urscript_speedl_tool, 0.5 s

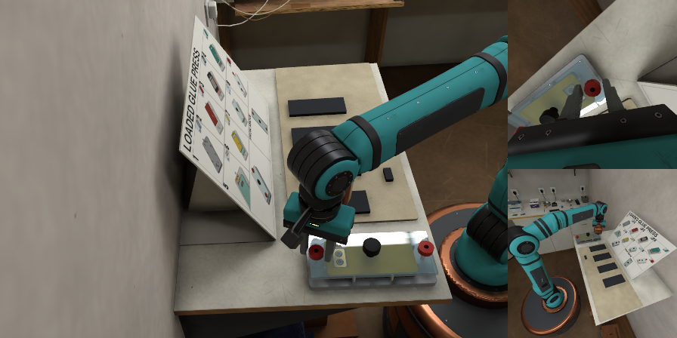R 74 777 527, 0 100 0, -92 0 38, 35. Camera 832, -4 73 69, 100 5 0

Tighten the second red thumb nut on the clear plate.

speedl(in_tool([0.000, -0.001, 0.000, -0.01, 0.00, -1.96]), a=5)
rq_move(173)
